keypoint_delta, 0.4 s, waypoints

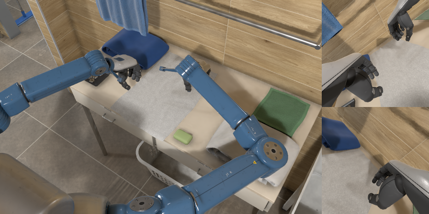R 70 1084 986, 0 100 5, 33 -4 94, 40, tips 21 36 176, 30 97 178, 6 97 178, -18 98 173, -39 101 155. L -212 1067 999, 6 100 7, -59 9 -81, 40, tips 22 -36 177, 30 -97 178, 5 -97 178, -18 -98 173, -39 -101 155. Camera 2051, -5 79 62, 100 7 0

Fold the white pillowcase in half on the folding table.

R496502469488499495512501494t500499500i500500500m500501500r500500500l500500500 L545513555497498496492503489t500501500i500500501m500500501r499500500l501500500
